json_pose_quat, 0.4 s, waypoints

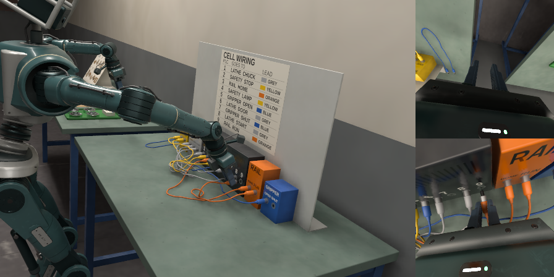R 596 -411 60, 49 -1 -87, -1 -100 1, 14. L 434 379 195, 32 -1 -95, 1 100 0, 28. Base. Camera -95 -1411 572, 48 83 -29, 88 -47 11
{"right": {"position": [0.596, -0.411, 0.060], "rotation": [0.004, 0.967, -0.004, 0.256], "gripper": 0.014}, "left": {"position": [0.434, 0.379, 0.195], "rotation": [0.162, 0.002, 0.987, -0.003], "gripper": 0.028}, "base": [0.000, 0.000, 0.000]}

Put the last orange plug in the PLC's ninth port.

{"right": {"position": [0.607, -0.411, 0.061], "rotation": [0.004, 0.966, -0.004, 0.258], "gripper": 0.000}}
